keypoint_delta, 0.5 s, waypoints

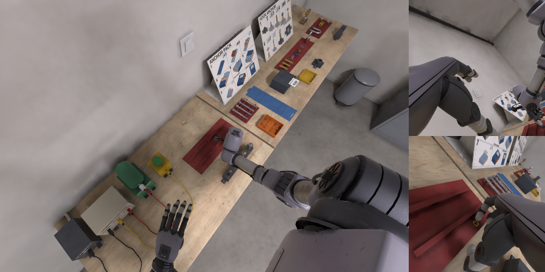R 146 935 454, 0 100 0, 32 0 95, 31, tips 16 14 110, 24 78 112, 5 44 74, -11 40 66, -27 37 59. L -64 675 41, 28 43 86, -13 91 -40, 96, tips 15 12 123, 26 -105 124, 5 -106 125, -16 -106 122, -40 -102 103. Base. Head -52 63. Camera 1754, 0 89 45, 100 0 0

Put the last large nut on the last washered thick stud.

R508503525506500518496500482t500514498i499486498m500500500r500500499l500500500 L501499500499501499498502501t500500500 B500500500
